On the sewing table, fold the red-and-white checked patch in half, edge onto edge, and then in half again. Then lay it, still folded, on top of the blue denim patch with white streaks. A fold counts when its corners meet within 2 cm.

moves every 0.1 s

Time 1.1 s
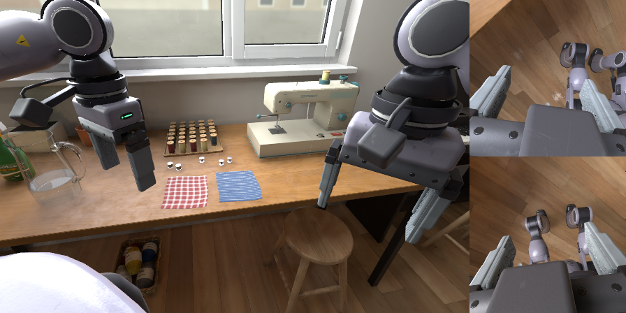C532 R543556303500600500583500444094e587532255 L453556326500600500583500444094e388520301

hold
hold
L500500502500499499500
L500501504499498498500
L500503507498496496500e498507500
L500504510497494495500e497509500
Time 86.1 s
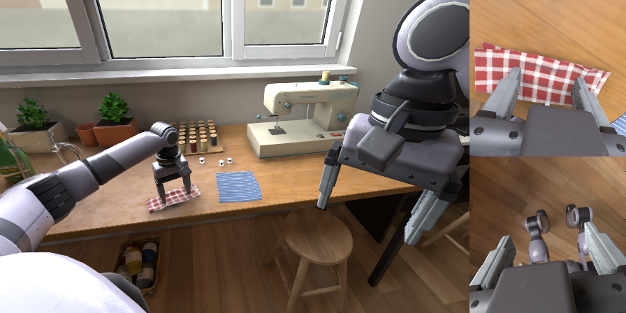C532 R543557303500600500583500444094e587532255 L452619382500600500586500551070e412568322

L500502500500517500500
L500502500500516500500
L500502500500515500500
L500502500500514500500
L500502500500512500500
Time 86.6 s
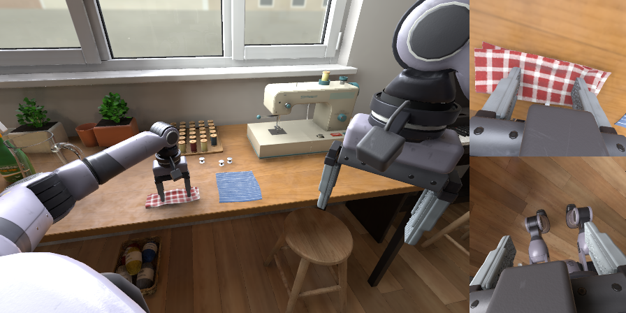C532 R543557303500600500583500444094e587532255 L451619383500600500597500526070e412568322

L500502500500509500500
hold
hold
L500502500500501500500
L500502500500503500500
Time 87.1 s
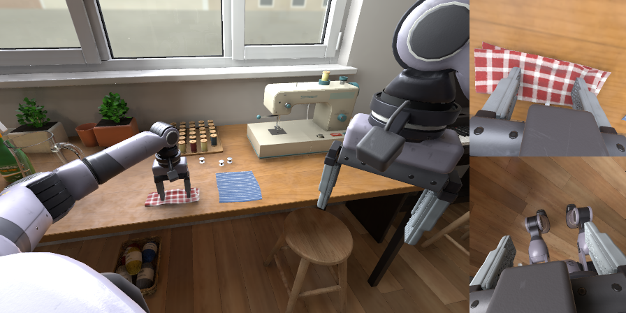C532 R543557303500600500583500444094e587532255 L451619383500600500598500518070e412568322

L500502500500506500500
L500501500499509500500
L500502500499512500500
L500502500500515500500
L500502500500516500500
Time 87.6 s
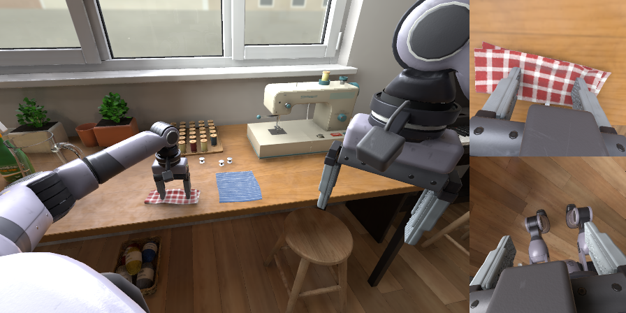C532 R543557303500600500583500444094e587532255 L451619383500600500600500500070e412567322

L500502500500516500500
L500502500500516500500
L500502500500517500500
L500502500500517500500
L500502500500516500500
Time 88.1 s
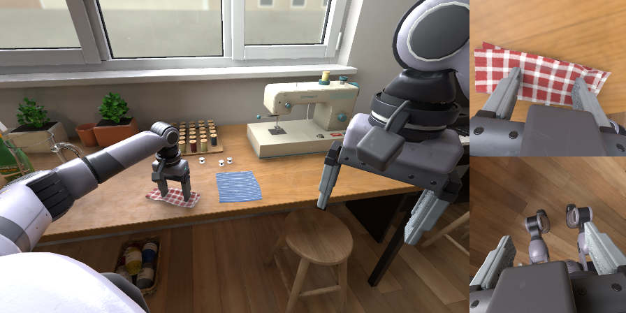C532 R543557303500600500583500444094e587532255 L452619383500600500597500474070e412567322

L500501500500516500500
L500502500500517500500
L500502499500517500500
L500502498500516500500
L500502498500516500500
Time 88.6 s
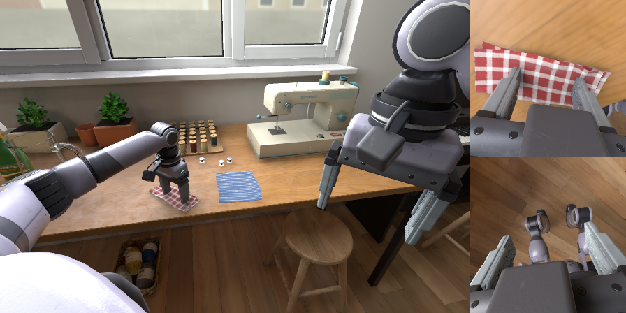C532 R543557303500600500583500444094e587532255 L452619382500600500583500445070e411566322

L500502497500517500500
L501502496499517500500
L501502495499517500500
L501502495500517500500
L501502494500516500500
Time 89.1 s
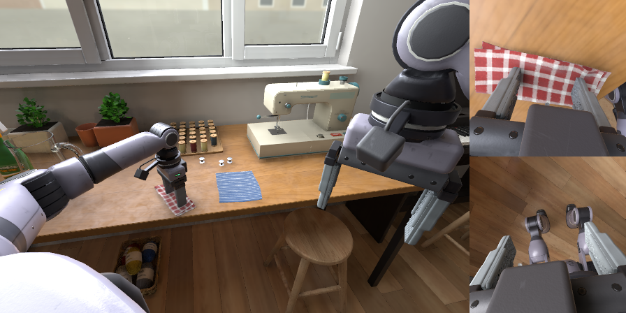C532 R543557303500600500583500444094e587532255 L452619380500600500563500423070e410566322

L501502493500516500500
L501502494500516500500
L501502494499516500500
L501502494499516500500
L501502493500514500500
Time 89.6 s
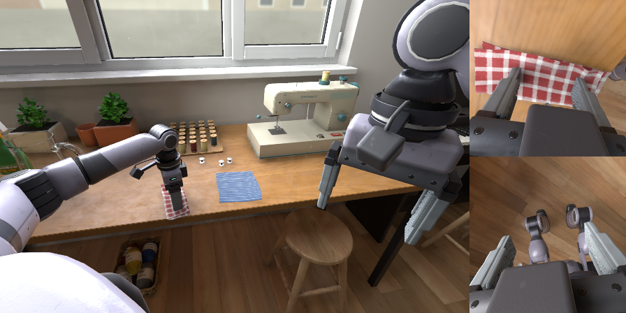C532 R543557303500600500583500444094e587532255 L452619377500600500539500408070e408565321

L501502494500511500500
L501502494500509500500
L501502495499508500500
L501502495499506500500
L501502496500504500500
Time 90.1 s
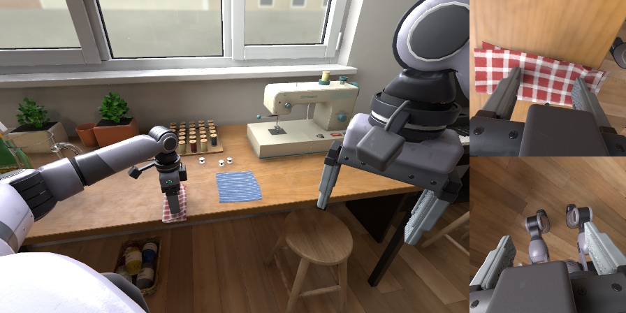C532 R543557303500600500583500444094e587532255 L453619375500600500524500403070e406564320

L501502496500504500500
L500502497
hold
hold
L500501499
L500499499
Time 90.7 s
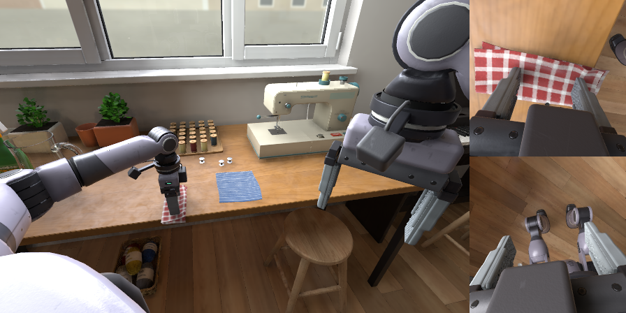C532 R543557303500600500583500444094e587532255 L453619374500600500521500402070e406564320

L500496499
L500493500
L500489499501500500500
L501487499503500501500
L501486498506500501500
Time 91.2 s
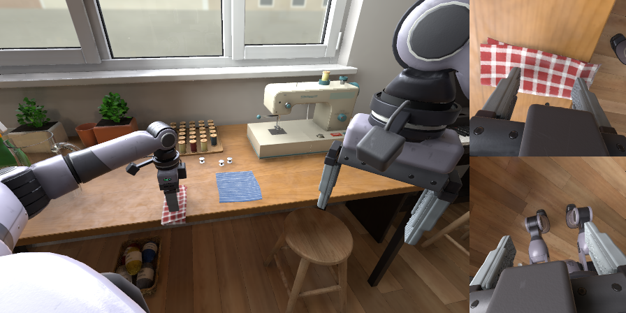C532 R543557303500600500583500444094e587532255 L453615373499600503520503402070e405562319

L501485497510500502500
L501484495512500503500
L501485493513501503500
L502487492514501502500
L503488491514500502500
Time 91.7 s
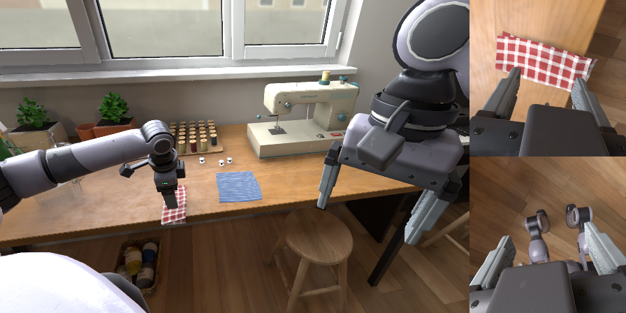C532 R543557303500600500583500444094e587532255 L454607370495596526519526405070e398557316

L503489490513500502500
L503491489513500503500
L502493489514500503500
L502495488514500503500
L503497488513501503500
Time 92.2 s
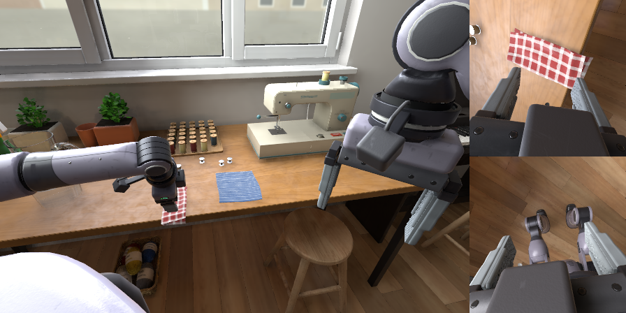C532 R543557303500600500583500444094e587532255 L455603364490587549517550415070e393553312

L503498487513501503500
L503499487513500503500
L503500487513500502500
L503502488514500502500
L503504488514500503500
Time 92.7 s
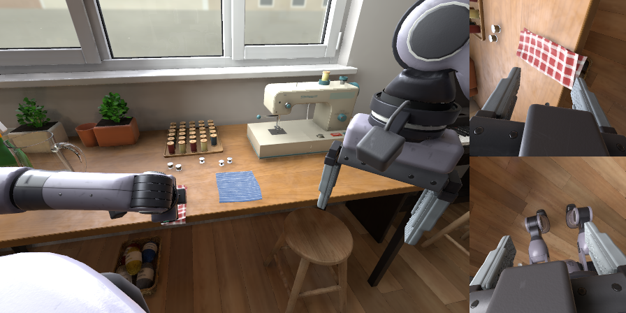C532 R543557303500600500583500444094e587532255 L457603357487571569514570430070e393554312

L503505488513500503500
L503505488513500503500
L503506489514500503500
L503508490514500502500
L502509491514501502500
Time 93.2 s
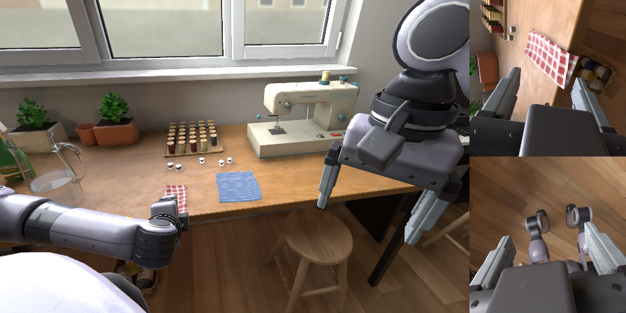C532 R543557303500600500583500444094e587532255 L459606352484554583510584447070e396564311

L502509492514501503500
L502510494513500503500
L502511495513500502500
L501511497514500502500
L501512498514500503500
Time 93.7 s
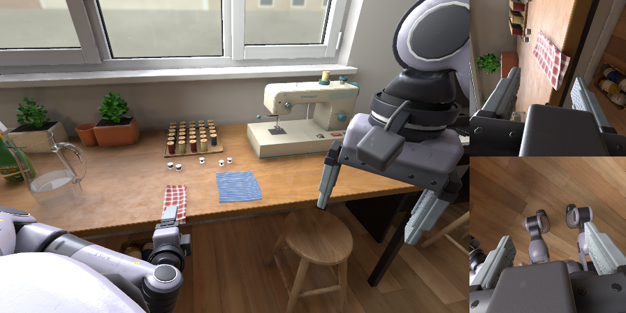C532 R543557303500600500583500444094e587532255 L459611349483531593506595469070e400575309

L501512499513500503500
L500511501512501502500
L500510503511501502500
L500509503509500501500
L500507502507500501500
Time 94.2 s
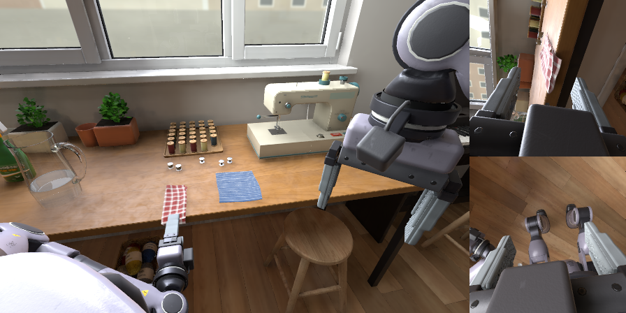C532 R543557303500600500583500444094e587532255 L460617350482509598502600491070e404583307

L500504502505500501500
L500503502504500501500
L500502502e500505495
hold
hold
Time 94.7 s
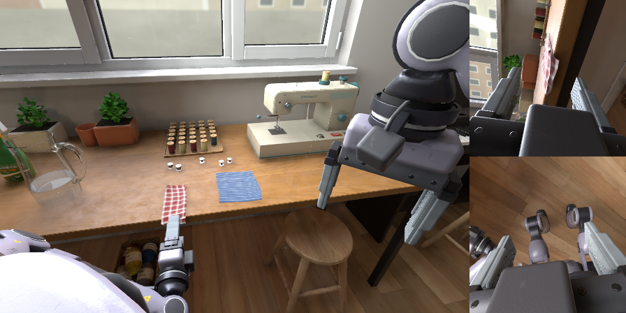C532 R543557303500600500583500444094e587532255 L460618350482504598501600496070e405585305

hold
L500500501500500500497
hold
L500501501e498502496
L500501503e498503494
L499501504e498503495
L499500505500500500497
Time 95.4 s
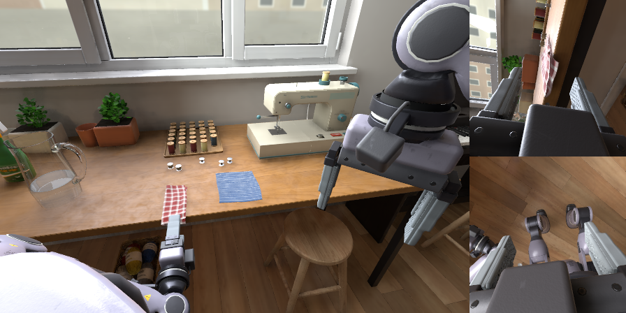C532 R543557303500600500583500444094e587532255 L459619352482504598501600496064e404586303

L499500505
L499500506500500500497
L499501506
L499501506500500500497
L499500506
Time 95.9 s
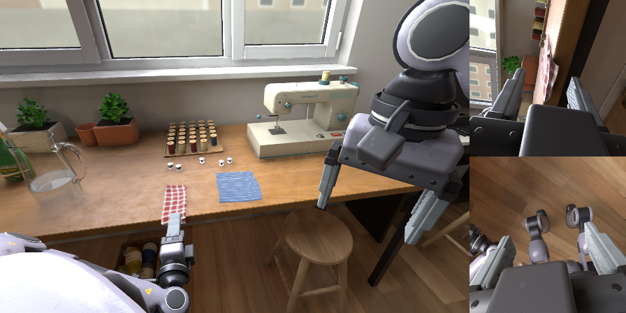C532 R543557303500600500583500444094e587532255 L459619355482504598501600496058e404586304

L499500506500500500497
L499500506
L499501506500500500497
L500501506
L500500506500500500497
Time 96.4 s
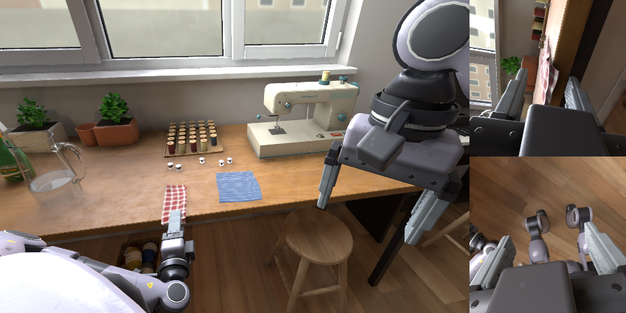C532 R543557303500600500583500444094e587532255 L459619358482504598501600496049e404585304

L499500505
L499501505500500500497
L499501505
L500500504500500500497
hold
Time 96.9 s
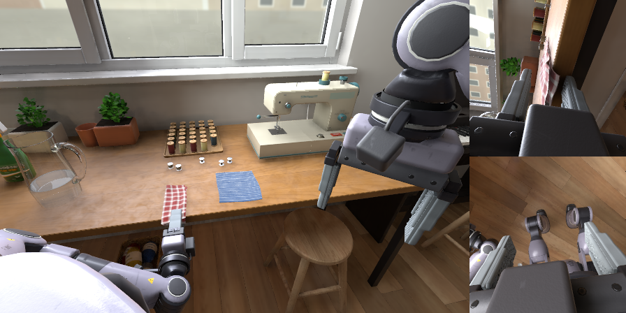C532 R543557303500600500583500444094e587532255 L458619361482504598501600496043e404585305

L500500501500500500497
hold
L500500500500500500497
L500500500
L500500500500500500497
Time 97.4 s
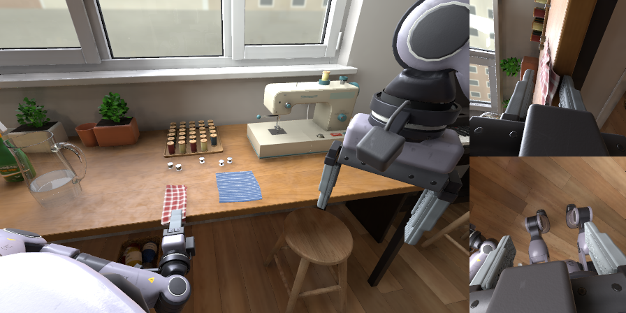C532 R543557303500600500583500444094e587532255 L458619361482504598501600496034e404584305

hold
L500499500500500500497
hold
L500499500500500500497
L500499500
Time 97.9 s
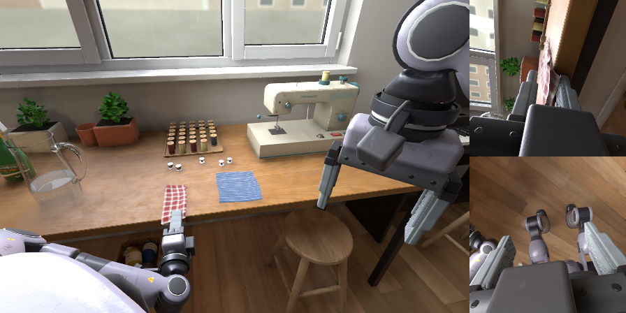C532 R543557303500600500583500444094e587532255 L458619361482504598501600496028e404584305

L500499500500500500497
hold
L500500500500500500497
hold
L500500500500500500497
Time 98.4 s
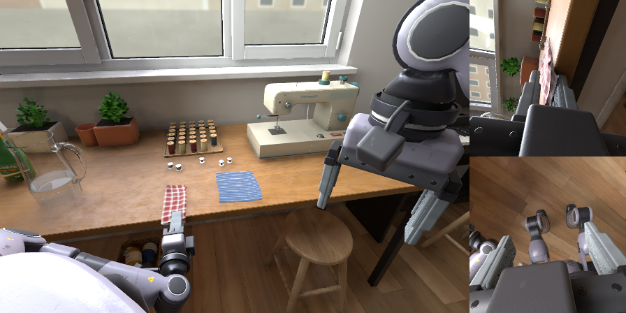C532 R543557303500600500583500444094e587532255 L458619361482504598501600496022e404584305

hold
L500500500500500500497
hold
L500500500500500500497
hold
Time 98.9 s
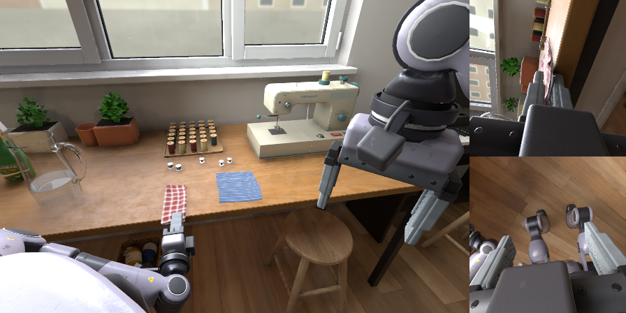C532 R543557303500600500583500444094e587532255 L458619361482504598501600496013e404584305

L500500500500500500497
hold
L500500500500500500497
L500499500
L500497500499500500497
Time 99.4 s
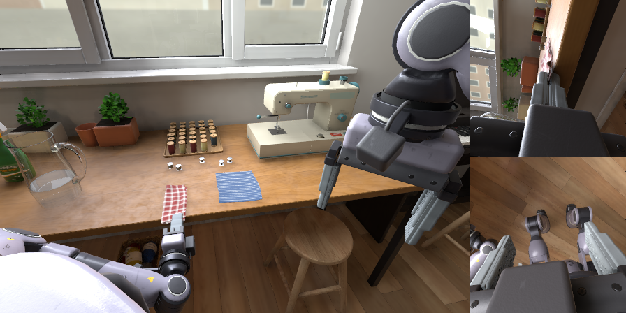C532 R543557303500600500583500444094e587532255 L458618361482504598501600496002e404584305

L500495500498500500500
L499493501496500499500
L499492502495500499507
L499491502494500499500
L500491502493500499500
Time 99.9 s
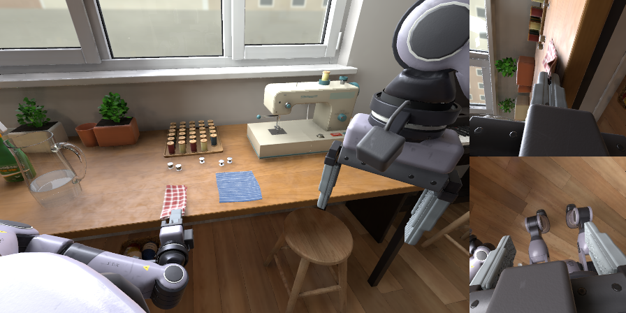C532 R543557303500600500583500444094e587532255 L458614361482513598502599488002e401580306

L500490504491500498500
L500489505488500498500
L499488506486500497500
L499489506484500497500
L498490507483500497500
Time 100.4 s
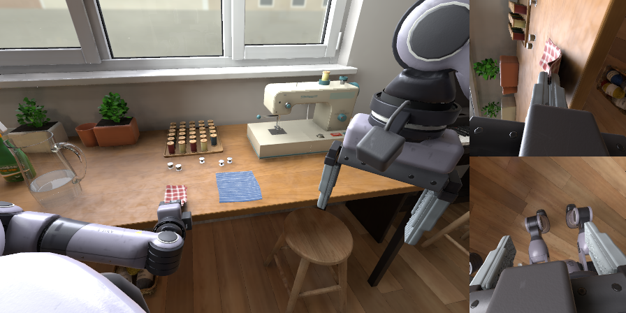C532 R543557303500600500583500444094e587532255 L457609364483533593506594467003e398571309

L499491508483500497500
L499493508483500497500
L498493509483500497500
L498494509484500497500
L498496509485500497500
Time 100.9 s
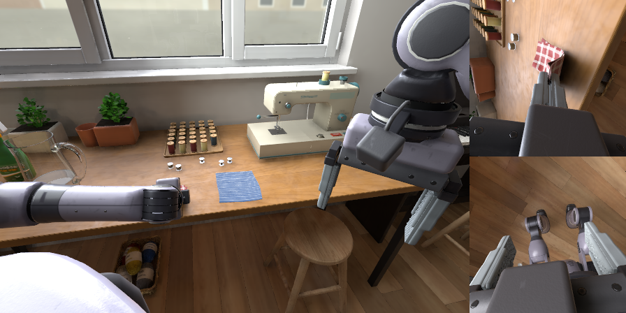C532 R543557303500600500583500444094e587532255 L457605369486562577511578439003e395561311

L499497509487500498500
L499497508488501498500
L499498507490500498500
L498498506492500498500
L499499504494500499500
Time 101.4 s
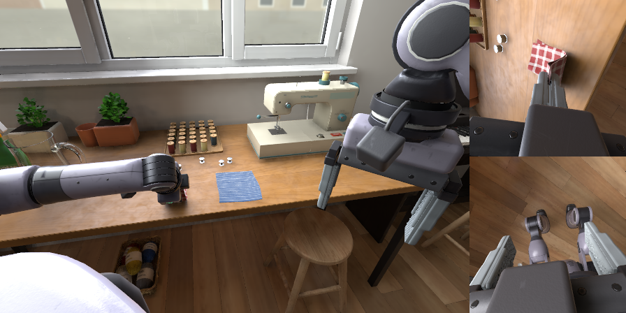C532 R543557303500600500583500444094e587532255 L456604373489576564514565425003e395558312

L499499503496500500500
L500500502498500500500
hold
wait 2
L500500500499500500500
L500501501497500500500
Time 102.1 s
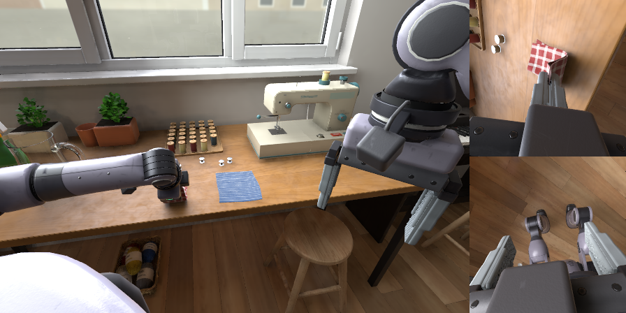C532 R543557303500600500583500444094e587532255 L456604373489578562514563423003e395558313

L499500503495500499500
L499500504493500498500
L499500506491500498500
L500501507489500498500
L499501509487500498500
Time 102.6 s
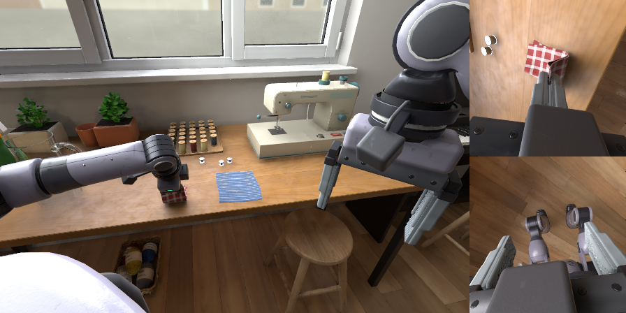C532 R543557303500600500583500444094e587532255 L455604375491585552515553416003e397559314

L498501510485500498500
L498501510485500497500
L498502510484500497500
L498503510484500497500
L498504511484500498500
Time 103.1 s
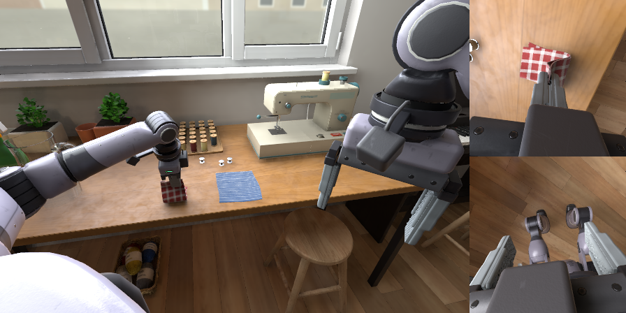C532 R543557303500600500583500444094e587532255 L454605381496597524517524404003e405563319

L498505510485500498500
L498506510486500498500
L499506509487500498500
L499507508488500498500
L499507507490500498500
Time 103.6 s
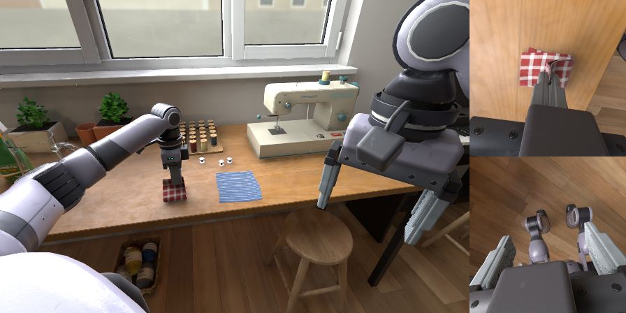C532 R543557303500600500583500444094e587532255 L453608386500600498517498402003e417565326

L498506506492500499500
L499505505494500499500
L499505503496500499500
L499504502497499500500
L500502502
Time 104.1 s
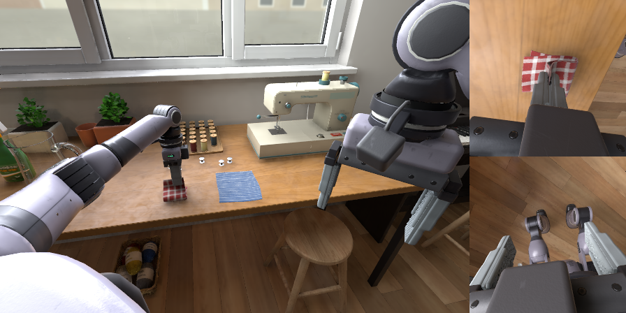C532 R543557303500600500583500444094e587532255 L453611388503599488517487402003e424564329

L501501501499500500500
hold
hold
hold
L499500500499500500500
L498501500498500500500
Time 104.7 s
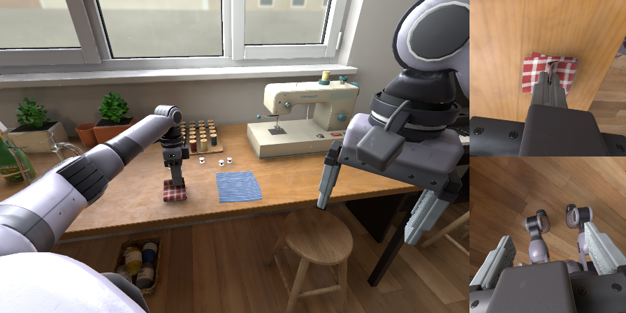C532 R543557303500600500583500444094e587532255 L453611388503599486518485403003e425564329

hold
L499501499
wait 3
L500500500500500500540
L500500500500500500540
L500500500500500500540
L500500500500500500540
L500500500500500500540
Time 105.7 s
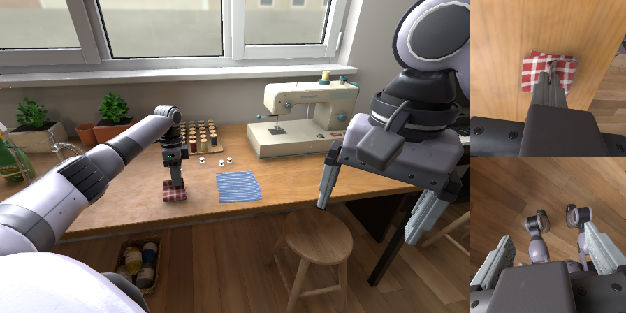C532 R543557303500600500583500444094e587532255 L452611388503599484518484403003e426564329

L500500500500500500540
L500500500500500500540
L500500500500500500540
L500500500500500500537
hold
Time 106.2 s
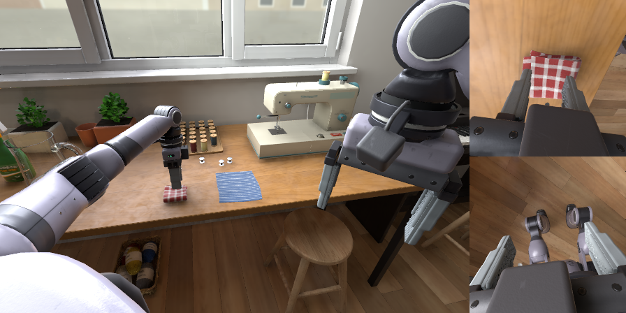C532 R543557303500600500583500444094e587532255 L452611388503599485518484403043e426564329

hold
hold
hold
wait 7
L500499500
L500498500501500500500
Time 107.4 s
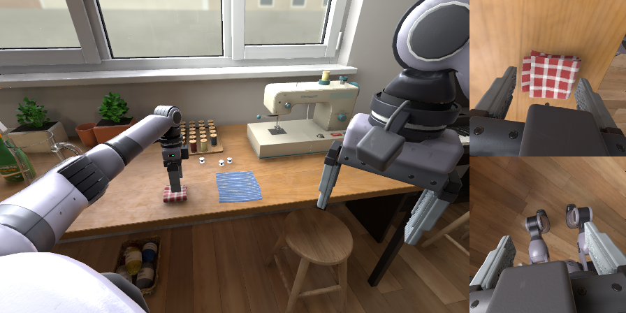C532 R543557303500600500583500444094e587532255 L452611388503599484518484403080e426564329

L500496500503500500500
L499494500504500500500
L499493500504500501500
L500493500504500501500
L500494500504500501500
